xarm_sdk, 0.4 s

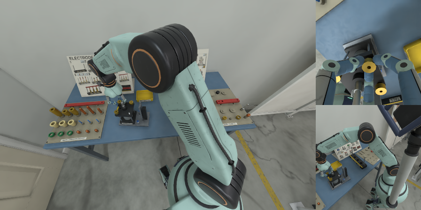R 491 236 1008, 0 -1 -100, 21 -98 0, 19, tips 0 -17 145, 16 8 146, -14 9 146. Base. Head -24 54. Camera 40 181 1520, 53 -24 -81, -41 -91 0
arm.set_servo_cartesian([491.0, 236.3, 1008.4, 179.7, 0.1, 12.1])
arm.set_gripper_position(111)
arm.move_thumb(0.0, -16.6, 145.4)
arm.move_index(16.5, 8.2, 146.0)
arm.move_middle(-14.1, 9.2, 146.3)
base.move(0.0, 0.0, 0.0)
head.move(-24.0, 54.3)

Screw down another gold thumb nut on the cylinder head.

arm.set_servo_cartesian([491.0, 236.3, 1009.4, 179.7, 0.2, 12.4])
arm.set_gripper_position(37)
arm.move_thumb(0.0, -17.7, 145.5)
arm.move_index(17.6, 8.2, 146.1)
arm.move_middle(-15.2, 10.2, 146.4)
base.move(0.1, 0.1, 0.0)
